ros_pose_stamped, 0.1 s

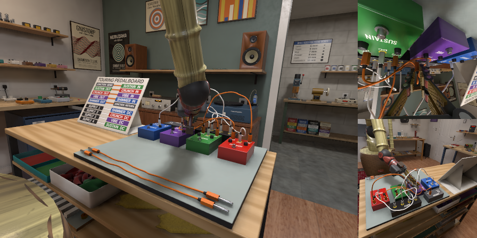R 744 165 102, 75 47 -46, -53 85 0, 12. Camera 120 -207 253, 81 55 -20, 57 -82 4
pose: {position: {x: 0.7445, y: 0.1650, z: 0.1022}, orientation: {x: -0.236, y: 0.822, z: 0.143, w: 0.498}}
gripper: {position: 0.0119}

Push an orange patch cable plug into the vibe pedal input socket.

pose: {position: {x: 0.7423, y: 0.1648, z: 0.0867}, orientation: {x: -0.236, y: 0.824, z: 0.142, w: 0.495}}
gripper: {position: 0.0000}
